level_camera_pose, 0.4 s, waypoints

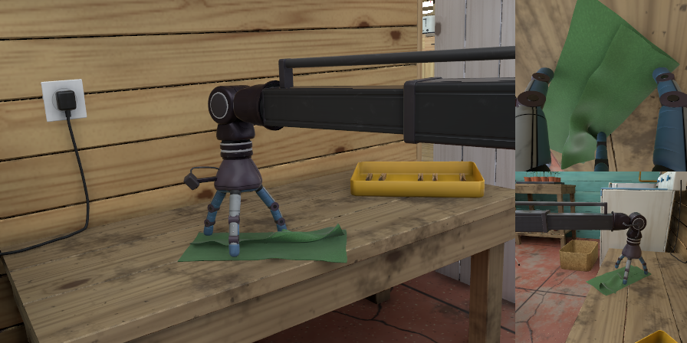R -50 326 919, -1 100 -7, 13 7 99, 142, tips 0 -82 147, 74 44 145, -72 43 145. Camera 762, -1 22 98, 100 6 0
R487582480499600493513507599142t500500500i500500500m500500500

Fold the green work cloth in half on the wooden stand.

R496582459502600491478509597137t500499500i493493504m502496502
